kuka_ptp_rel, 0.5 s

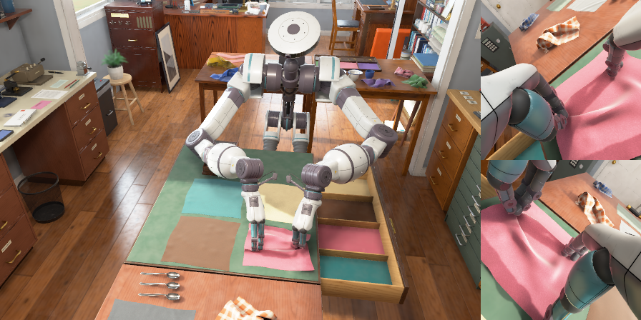R joints 94 26 -53 83 40 -75 32, 930 -78 819, 1 0 -100, 98 19 1, 119, tips 21 -12 152, 30 128 154, 5 131 155. L joints 110 28 -74 74 54 -66 37, 969 83 841, -2 0 -100, -98 17 2, 0, tips 22 -58 149, 29 -69 154, 6 -66 152. Torso joints 325. Base. Camera 1984 13 1849, -83 -12 -55, -14 99 0

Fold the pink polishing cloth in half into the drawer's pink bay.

R: PTP_REL {A1 0.10, A2 -0.05, A3 0.05, A4 -0.16, A5 0.04, A6 0.01, A7 -0.12}
R: GRIP(118.6)
R: SET_thumb({thumb_x 0.0, thumb_y -1.7, thumb_z -0.8})
R: SET_index({index_x 0.1, index_y 2.1, index_z -1.3})
R: SET_middle({middle_x 1.1, middle_y 1.1, middle_z -0.1})
L: PTP_REL {A1 0.01, A2 0.05, A3 0.01, A4 0.11, A5 -0.02, A6 -0.03, A7 0.05}
